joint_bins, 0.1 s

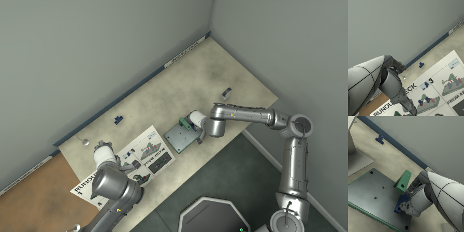R joints 66 70 -57 104 -116 69 -130, 641 -250 70, -1 0 -100, 100 5 -1, 8, tips 16 33 134, 17 67 135, 7 48 68, -11 46 60. L joints 85 48 -42 107 66 -106 66, 669 134 320, 0 0 -100, -100 0 0, 104, tips 9 10 133, 25 -112 135, 7 -113 135, -11 -113 131. Torso joints 631. Base. Camera 439 0 1118, 28 -18 -94, -59 -81 -2

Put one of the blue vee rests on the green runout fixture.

128 127 128 128 127 128 128 0 128 128 128 128 128 128 128 128 128 128 128 128 128 128 128 128 128 128 128 255 128 128 128 128 128 128 128 128 128 128 128 128 128 128 128 128
